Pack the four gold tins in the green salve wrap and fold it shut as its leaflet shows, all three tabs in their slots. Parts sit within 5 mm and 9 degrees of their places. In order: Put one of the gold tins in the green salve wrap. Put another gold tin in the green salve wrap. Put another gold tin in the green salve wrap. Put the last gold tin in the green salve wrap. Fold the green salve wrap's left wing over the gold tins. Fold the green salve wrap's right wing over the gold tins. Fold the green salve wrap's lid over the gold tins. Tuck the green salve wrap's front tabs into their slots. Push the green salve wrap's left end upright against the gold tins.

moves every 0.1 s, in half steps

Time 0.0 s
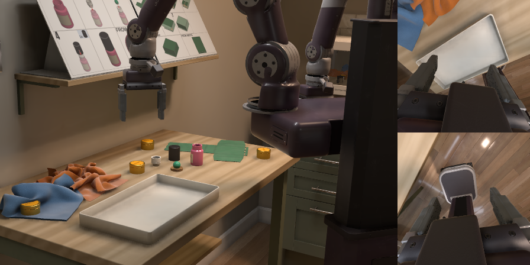C514 R593594660500600500594500534094e609472639 L467580611500600500594500534094e508470590

R503498499 L503498499500500500480
R507500509500498500500 L488504485503496503500
R517502523500494500500 L466516465510490508500
R525502537500492500500 L447526447513484511500
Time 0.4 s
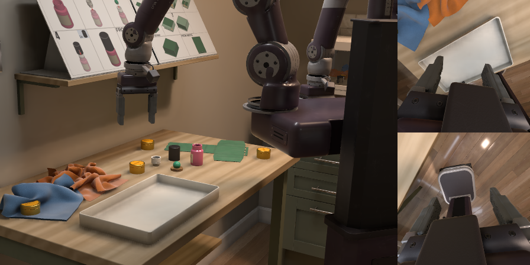C514 R595594664500600499593500537094e610473640 L462583606497600505592501539074e506471588

R530500547500490500500 L433532436516480514500
R532500554502490501500 L427536430518478515500
R531502556502488501500 L424536427518478515500
R531504556502488501500 L424536427517478517500
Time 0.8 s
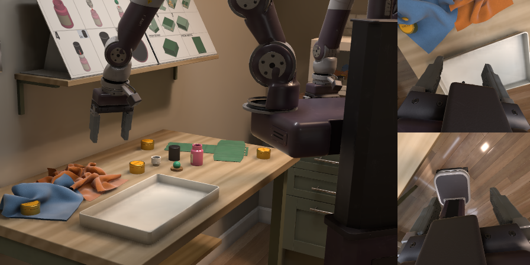C514 R601595675499600500589501545094e614475647 L446591592486598517584503554074e497478578

R533506556501488498500 L424536428517476517500
R532504554501488498500 L421536430517476517500
R529502549503490499500 L420538431517478517500
R528502546502490501500 L421542436517478517500
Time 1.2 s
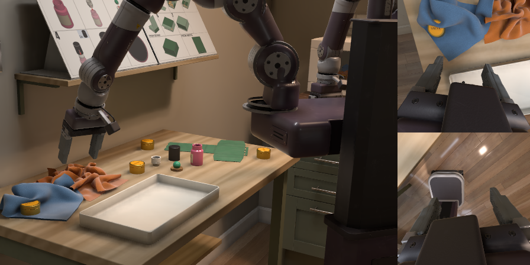C514 R607596687500600500585500552094e618478653 L428600577472593526574503567074e488490567

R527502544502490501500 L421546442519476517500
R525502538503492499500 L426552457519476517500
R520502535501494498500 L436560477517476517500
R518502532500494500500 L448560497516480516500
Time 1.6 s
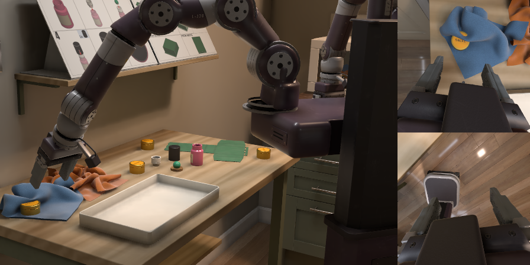C514 R612597695500600499582500557094e621481657 L413613570458585532561500579074e482507559

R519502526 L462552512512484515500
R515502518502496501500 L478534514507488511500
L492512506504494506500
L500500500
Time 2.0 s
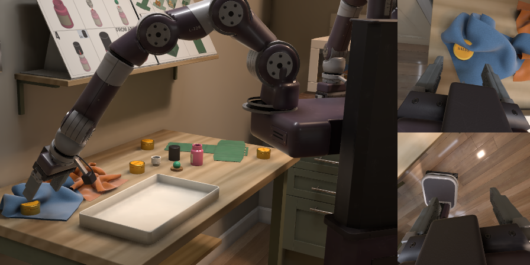C514 R614597698500600500581500559094e623483660 L409619572451581533556500583074e480518560

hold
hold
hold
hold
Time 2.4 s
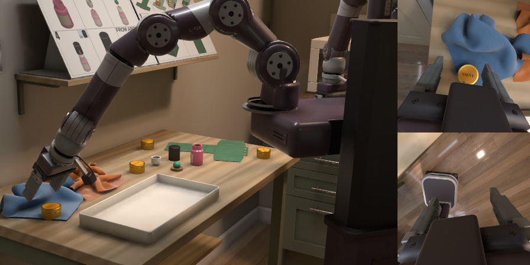C514 R613597698500600500581500559094e623483659 L409619572451581533556500583074e481519560

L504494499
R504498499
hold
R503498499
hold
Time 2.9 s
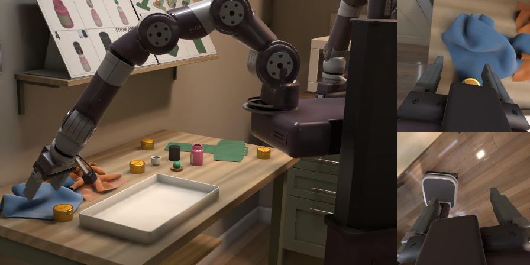C514 R614597698500600500581500559094e623483659 L409619572451581533556500583074e481518560

L504498499499500497505
L515502501492498487500
L523504500485496476500
L526504499483494471497
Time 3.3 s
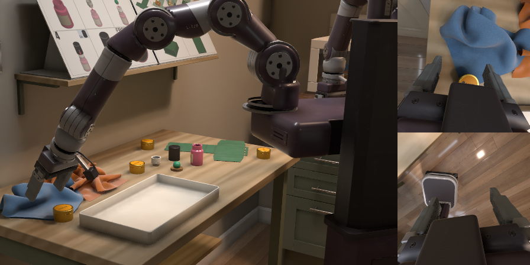C514 R614597698500600500581500559094e623483659 L411619572459587528554499584079e478515561

L526504499481494470500
L526502499481494470500
L527502497481494470500
L525504496482494468500
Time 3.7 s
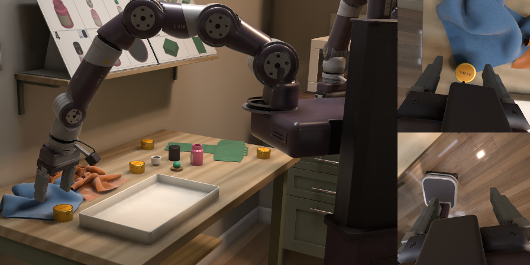C514 R614597698500600500581500559094e623483659 L416620572478597514551499586076e472510566

L525506496481494470500
L523512495482494472500
L523520495485496478500
L516534497492498487500
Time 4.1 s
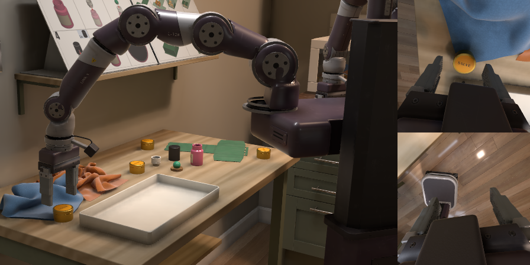C514 R614597698500600500581500559094e623483659 L421624571498600501547500588076e470515570

L511548498
L507548498
L503536497
L503516499
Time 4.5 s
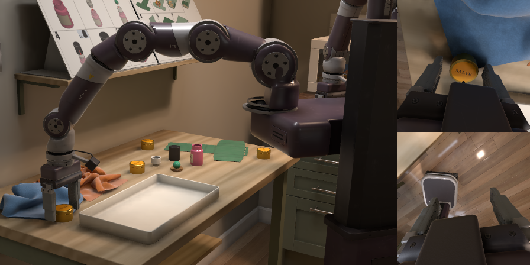C514 R614597698500600500581500559094e623483659 L422634571500600500547499588076e468524571

L503502499
hold
L503498499
hold
L503498499500500500460
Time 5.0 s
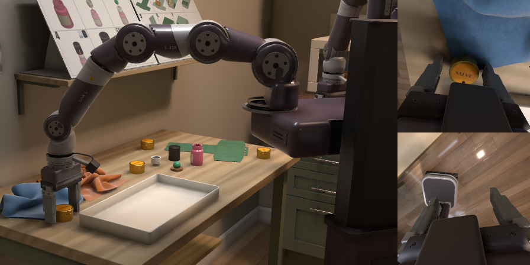C514 R614597698500600500581500559094e623483659 L422634571500600500547500588076e468525571

L503498499500500500460
L502496501500500500472
hold
hold
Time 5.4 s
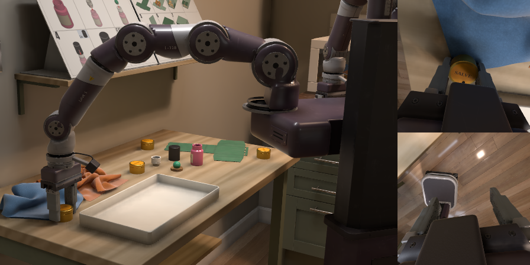C514 R614597698500600500581500559094e623483659 L422634571500600500547500588048e468525571

L501480498
L502452501
L511426510
L527412526500502500500
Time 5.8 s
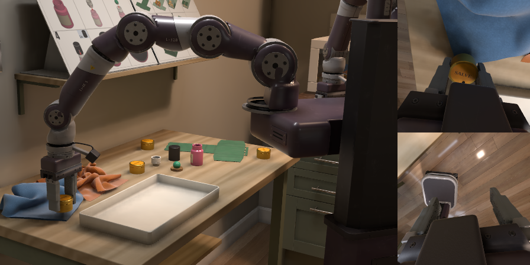C514 R614597698500600500581500559094e623483659 L423626572500600500547500588048e470516571

L544420550500506500500
L558444569501510498500
L567468581499512497500
L570482584501512498500
